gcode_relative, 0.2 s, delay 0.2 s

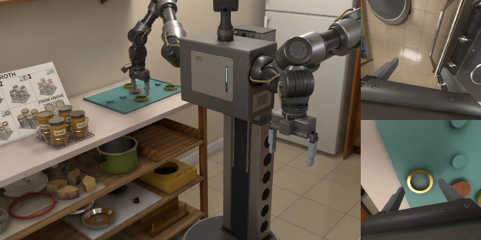R -1 -615 58, 1 0 -100, 5 -100 0, 87. L 375 510 228, 0 0 -100, 0 100 0, 110. Base. Camera 1330 1070 801, -64 -67 -39, -71 70 -4

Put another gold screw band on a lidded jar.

T1 G91 G1 X0.1 Y0.5 Z-16.0
